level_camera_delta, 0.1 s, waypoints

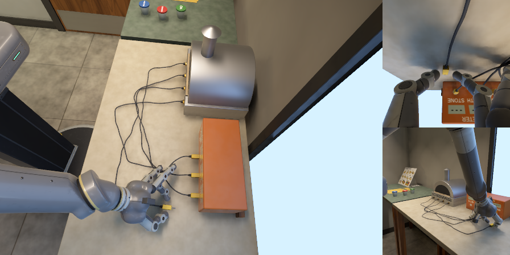R -26 708 66, 59 81 -1, 6 -3 100, 29, tips 0 -27 176, 30 125 157, 0 25 179, -30 125 157. Camera 738, 8 89 45, 100 -9 0

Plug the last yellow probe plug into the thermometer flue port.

R502506498500500500499t500500500i500501500m500500500r500499501
